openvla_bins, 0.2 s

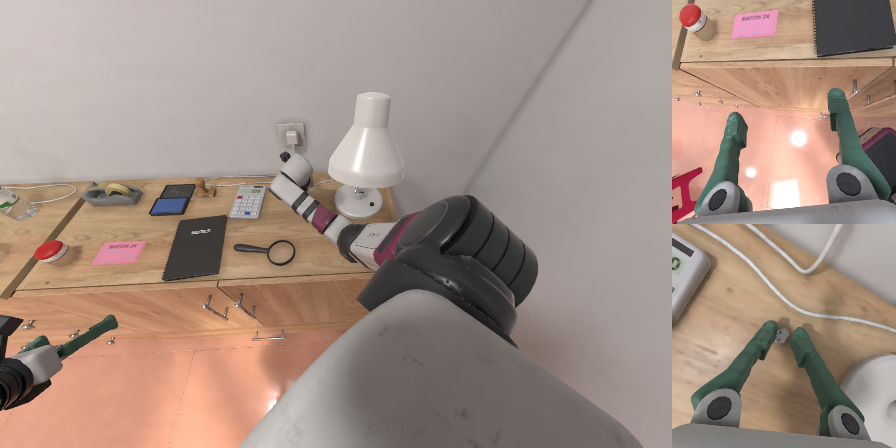R -128 -118 780, -14 9 99, 96 -22 16, 18. L -511 216 440, -25 -9 96, 94 -27 22, 100. Camera 606, 0 -58 -81

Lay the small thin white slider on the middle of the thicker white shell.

132 129 101 128 128 128 129 128 128 128 128 128 128 255
